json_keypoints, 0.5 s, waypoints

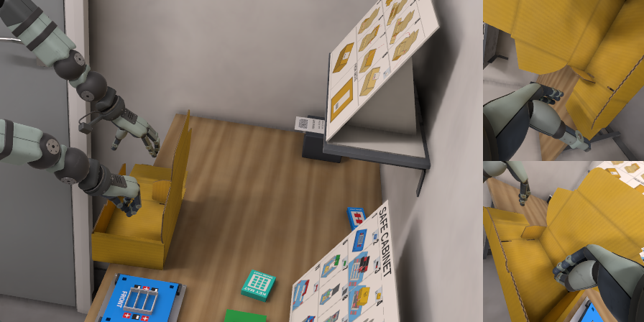R 591 -2 892, 1 25 -97, 87 48 13, 0, tips 11 36 102, 19 41 105, 3 42 105, -11 42 102. L 552 226 890, -2 24 -97, -100 -4 1, 81, tips 13 10 103, 18 -89 104, 4 -90 105, -11 -90 102. Base. Camera 906 -1167 1812, -5 84 -54, 99 13 10
{"right": {"points": [590.1, -31.3, 1008.4, 582.3, -6.3, 890.9, 599.6, 3.2, 893.4], "thumb": [11.1, 36.4, 102.4], "index": [19.0, 41.2, 105.1], "middle": [3.3, 41.5, 105.0], "ring": [-10.6, 42.4, 102.1]}, "left": {"points": [554.8, 197.1, 1006.0, 501.9, 223.9, 890.2, 602.4, 228.1, 888.9], "thumb": [12.9, 10.5, 103.3], "index": [17.6, -89.0, 104.3], "middle": [3.6, -89.8, 105.2], "ring": [-10.5, -90.3, 101.7]}, "base": [0.0, 0.0, 0.000]}

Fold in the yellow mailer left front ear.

{"right": {"points": [627.4, -23.2, 954.0, 619.7, 1.7, 836.4, 637.1, 11.2, 839.0], "thumb": [10.6, 35.9, 102.5], "index": [19.0, 40.6, 105.0], "middle": [2.6, 41.1, 105.3], "ring": [-10.6, 42.5, 102.1]}, "left": {"points": [558.8, 197.9, 994.5, 506.3, 224.7, 878.6, 606.4, 229.0, 877.5], "thumb": [13.0, 10.5, 103.4], "index": [17.7, -88.7, 104.3], "middle": [3.6, -89.6, 105.2], "ring": [-10.6, -90.1, 101.7]}, "base": [0.2, 0.1, 0.000]}
